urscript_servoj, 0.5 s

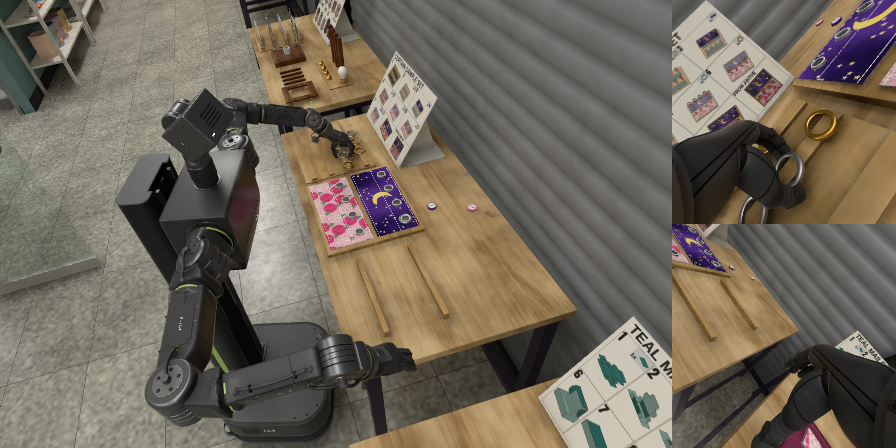R joints 114 88 -105 100 107 -65 -25, 470 -420 198, 0 0 -100, 82 57 0, 81, tips 13 -10 103, 18 89 104, 3 89 105, -11 90 102, -24 88 86. L joints 101 112 -122 92 101 -32 -25, 333 606 4, 2 0 -100, -100 -6 -2, 42, tips 13 -12 105, 20 -67 105, 5 -66 105, -8 -34 53, -18 -34 48. Torso joints 696. Base. Camera 499 -860 1065, -12 71 -70, 99 4 -13
servoj([1.9857, 1.5371, -1.8281, 1.7415, 1.8715, -1.1283, -0.4347]) # right
rq_move(0) # right
set_thumb([0.013, -0.010, 0.103]) # right
set_index([0.018, 0.089, 0.104]) # right
set_middle([0.003, 0.089, 0.105]) # right
set_ring([-0.011, 0.090, 0.102]) # right
set_little([-0.024, 0.088, 0.086]) # right
servoj([1.7552, 1.9543, -2.1231, 1.6116, 1.7677, -0.5641, -0.4387]) # left
rq_move(122) # left
set_thumb([0.013, -0.012, 0.105]) # left
set_index([0.020, -0.067, 0.105]) # left
set_middle([0.005, -0.066, 0.105]) # left
set_ring([-0.008, -0.034, 0.053]) # left
set_little([-0.018, -0.034, 0.048]) # left
set_torso([0.696])
set_base([0.000, 0.000, 0.0000])

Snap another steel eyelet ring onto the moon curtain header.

servoj([1.9914, 1.5352, -1.8230, 1.7391, 1.8728, -1.1385, -0.4319]) # right
servoj([1.7297, 1.9786, -2.0268, 1.6486, 1.7341, -0.6337, -0.3966]) # left
rq_move(133) # left
set_thumb([0.013, -0.015, 0.105]) # left
set_index([0.020, -0.066, 0.105]) # left
set_middle([0.005, -0.064, 0.105]) # left
set_torso([0.692])
set_base([0.000, 0.000, 0.0001])
